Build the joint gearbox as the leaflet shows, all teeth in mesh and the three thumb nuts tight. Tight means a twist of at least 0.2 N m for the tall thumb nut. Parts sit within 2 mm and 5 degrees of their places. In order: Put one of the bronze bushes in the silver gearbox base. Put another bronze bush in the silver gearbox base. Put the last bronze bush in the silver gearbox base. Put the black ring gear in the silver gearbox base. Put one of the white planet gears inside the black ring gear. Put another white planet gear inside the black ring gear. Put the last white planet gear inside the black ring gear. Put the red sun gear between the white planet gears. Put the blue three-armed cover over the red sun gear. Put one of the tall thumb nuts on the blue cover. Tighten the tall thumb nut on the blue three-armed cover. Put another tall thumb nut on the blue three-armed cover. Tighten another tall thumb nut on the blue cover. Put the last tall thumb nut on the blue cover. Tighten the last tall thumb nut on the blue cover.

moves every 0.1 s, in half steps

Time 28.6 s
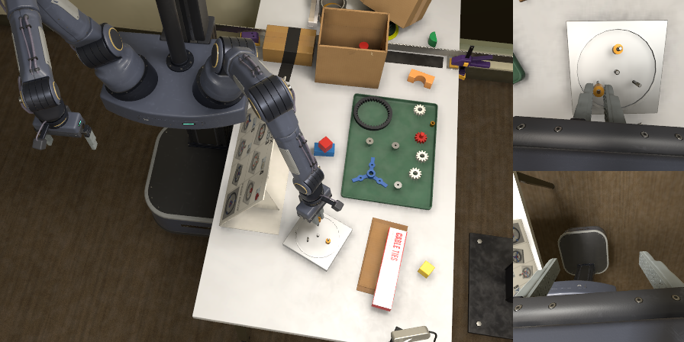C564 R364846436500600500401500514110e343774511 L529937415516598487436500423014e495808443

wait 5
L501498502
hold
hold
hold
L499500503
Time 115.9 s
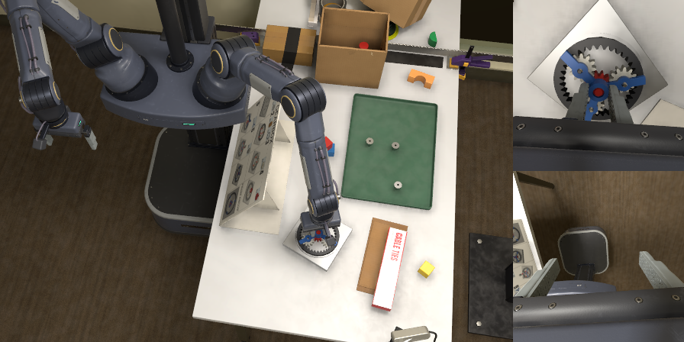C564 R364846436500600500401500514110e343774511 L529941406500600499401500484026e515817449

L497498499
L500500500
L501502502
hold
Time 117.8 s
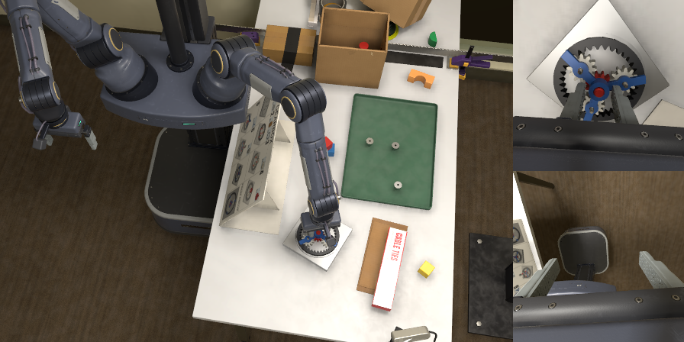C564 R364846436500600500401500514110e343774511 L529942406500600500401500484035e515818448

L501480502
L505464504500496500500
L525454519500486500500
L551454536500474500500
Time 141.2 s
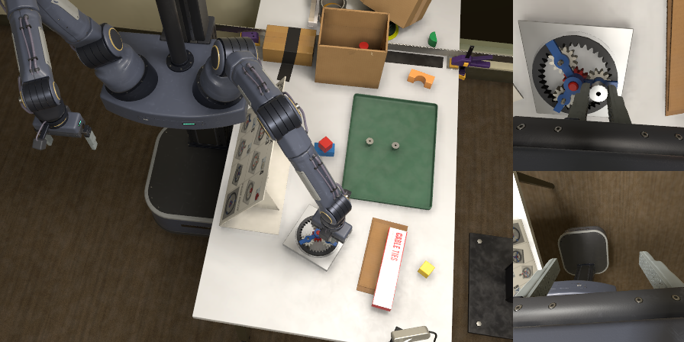C564 R364846436500600500401500514110e343774511 L537938401500600500576500435023e500821438

L499498503500608500500
L499498503498610501500
L499498503498610501500
L499498503500608500500
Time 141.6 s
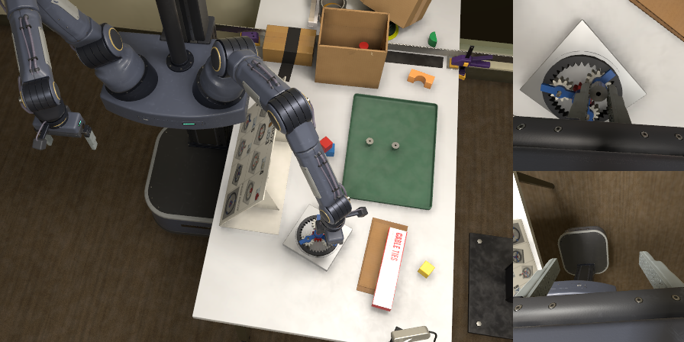C564 R364846436500600500401500514110e343774511 L537938401500600500505500400023e507820442

L499498503500608500500
L499498503498612501500e536502521
L499498503498610501500
L499498503500608500500
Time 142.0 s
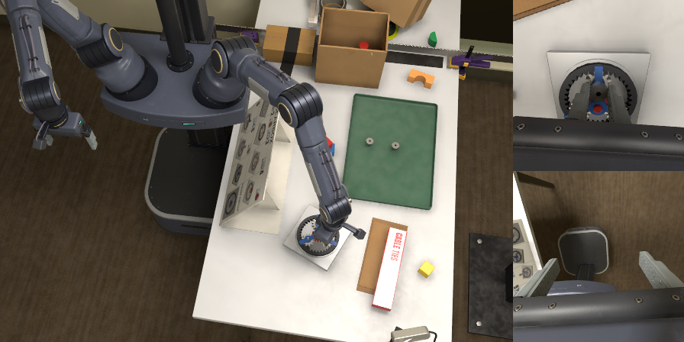C564 R364846436500600500401500514110e343774511 L537938401500600500430500428023e513820446

L499498503500610500500
L498498501500608500500
L499498503498608501500
L499498503498610501500
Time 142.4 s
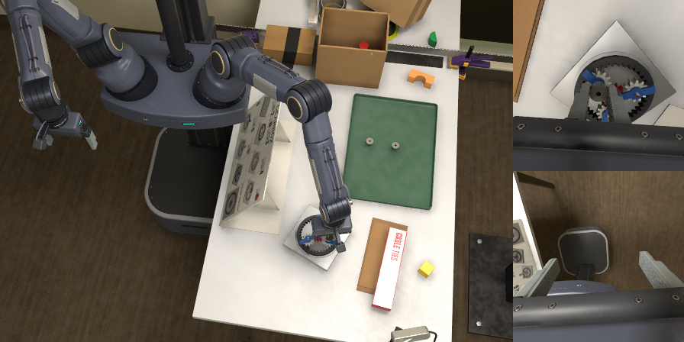C564 R364846436500600500401500514110e343774511 L537938401500600500400500501023e519821450

L499498503500610500500
L499498503500610500500
L498498501500608500500
L498498501500608500500
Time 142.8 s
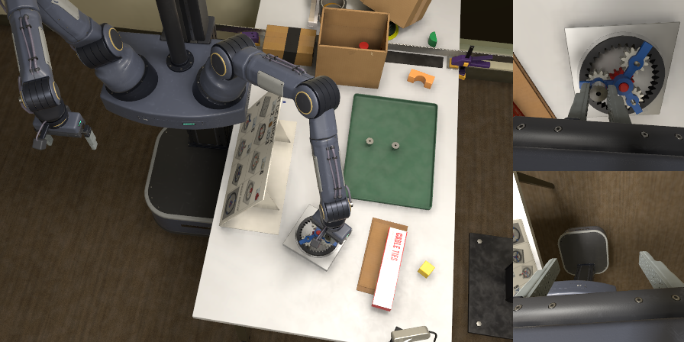C564 R364846436500600500401500514110e343774511 L537939401500600501432500573023e524822453

L498498501498608501500
L499498503498610501500
L499498503498610501500
L499498503500610500500e525520519
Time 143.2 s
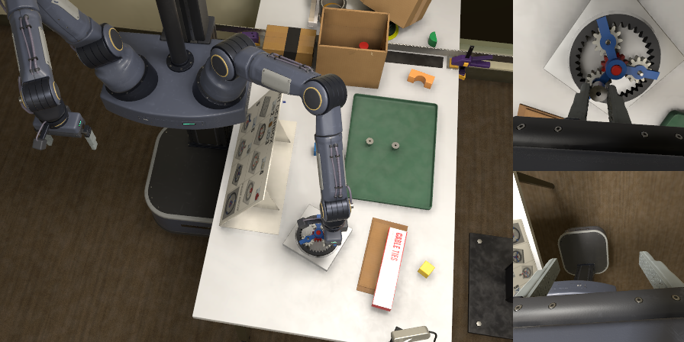C564 R364846436500600500401500514110e343774511 L537939401500600500507500600023e529825457

L498498501500610500500
L498498501498608501510
L498498501498600501508
L499498503498582501500
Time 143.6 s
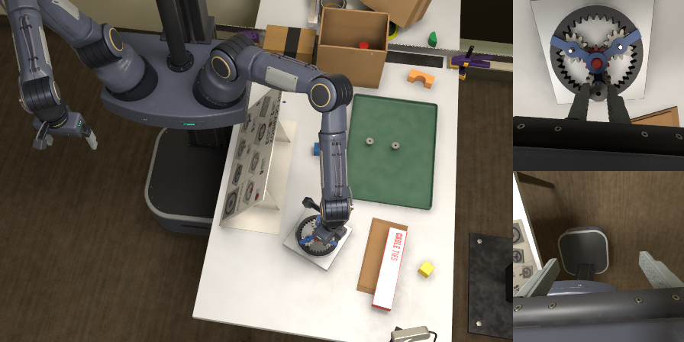C564 R364846436500600500401500514110e343774511 L537939401500600500573500568023e534829460

L499498503500548500500
L498498501500518500500
hold
hold
hold
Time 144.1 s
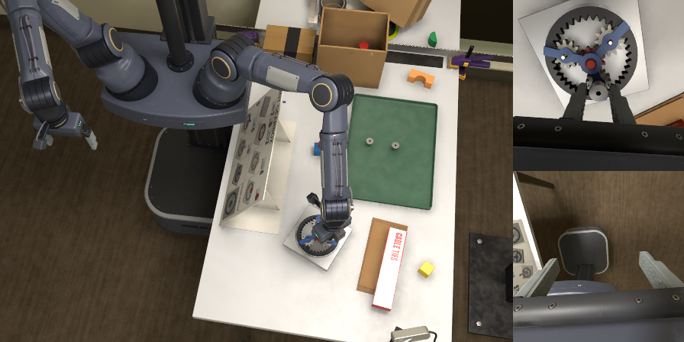C564 R364846436500600500401500514110e343774511 L537939401499600501582500557031e534830461

hold
L499498503500468500500
L499498503500434500500
L498498501500412500500
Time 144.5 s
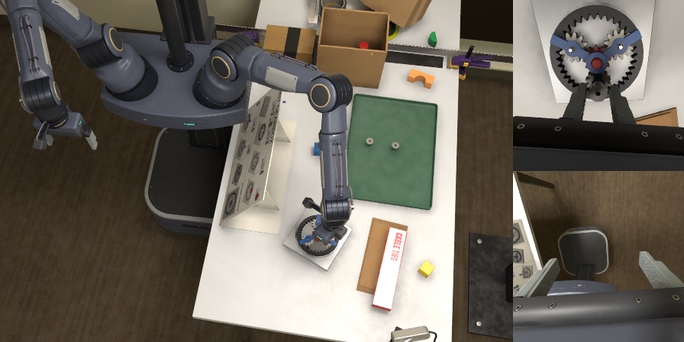C564 R364846436500600500401500514110e343774511 L537939401499600500561500580031e533829460

L498498501500398500500
L498496501502392499500
L497496502502388499500
L498498501500388500500
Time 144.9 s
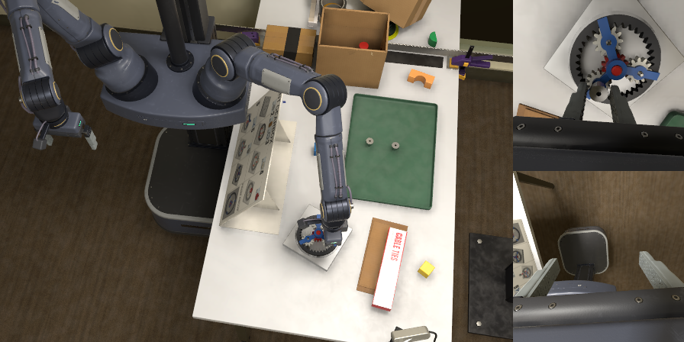C564 R364846436500600500401500514110e343774511 L537939401499600500485499599031e529825457

L499498503500390500500
L499498503502392499500e483492485
L498498501502392499500
L498498501500392500500
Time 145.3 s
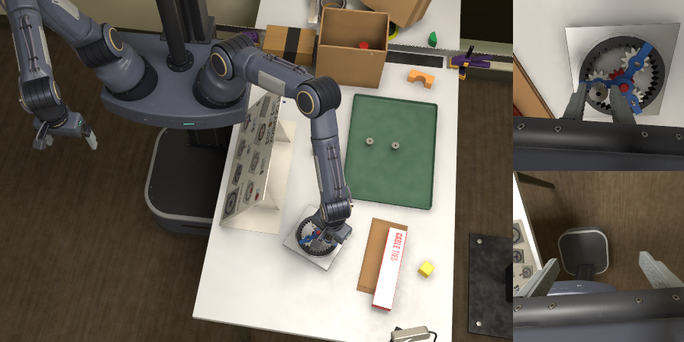C564 R364846436500600500401500514110e343774511 L537939401499600500418499557031e525823454

L498496501500390500500
L499498503502390499500
L499498503502390499500
L498498501500390500500
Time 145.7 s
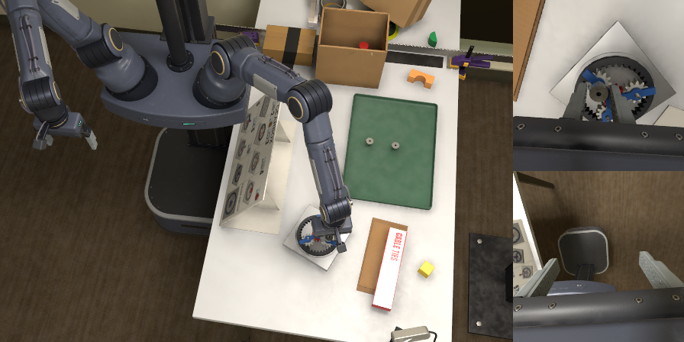C564 R364846436500600500401500514110e343774511 L537939401499600500402500478031e519821450

L498498501500392500500
L498498504500392500500
L499498503502392499500
L499498503502390499500
